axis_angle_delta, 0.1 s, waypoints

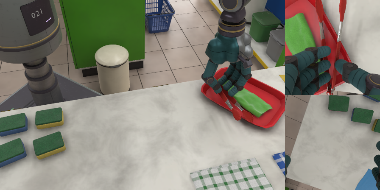R 523 -663 276, 0 0 -100, 34 94 0, 202, tips 0 -119 232, 37 116 235, 0 116 235, -37 116 235. L 974 126 78, 11 -1 -99, -64 -77 -7, 9, tips 0 21 233, 37 -16 235, 0 -17 235, -37 -17 235. Camera 1102 -658 797, -37 58 -72, 85 53 0

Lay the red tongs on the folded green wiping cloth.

right position: 0.0 0.0 0.0; thumb: 0.0 0.0 0.0; index: 0.0 0.0 0.0; middle: 0.0 0.0 0.0; ring: 0.0 0.0 0.0
left position: -0.3 -0.3 0.4; rotation: 0.20 -0.97 0.12 0.4; gripper: 0.9; thumb: 0.0 -0.1 -0.1; index: 0.0 0.0 0.0; middle: 0.0 0.0 0.0; ring: 0.0 0.0 0.0
